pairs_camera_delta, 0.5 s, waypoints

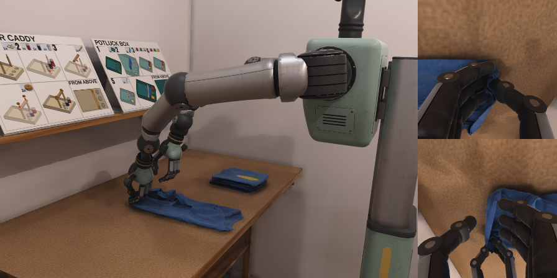R -188 138 1484, -39 89 25, 80 46 -39, 29, tips 0 -24 145, 23 23 147, 0 23 147, -23 23 147. L -270 211 1393, -28 84 46, -83 -45 31, 0, tips 0 10 144, 23 0 145, 0 -8 148, -23 0 146. Base. Camera 1363, 4 -97 -22

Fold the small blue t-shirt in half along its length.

R: position x=+21 y=-23 z=-18 rotation rx=-3.9 ry=-0.6 rz=-2.5 grip=+13 thumb thumb_x=+0 thumb_y=-7 thumb_z=+0 index index_x=+0 index_y=+8 index_z=+0 middle middle_x=+0 middle_y=+8 middle_z=+0 ring ring_x=+0 ring_y=+7 ring_z=+0 | L: position x=+0 y=+1 z=+0 grip=-1 thumb thumb_x=+0 thumb_y=-5 thumb_z=-2 index index_x=+0 index_y=+0 index_z=+0 middle middle_x=+0 middle_y=+7 middle_z=-3 ring ring_x=+0 ring_y=+2 ring_z=+0
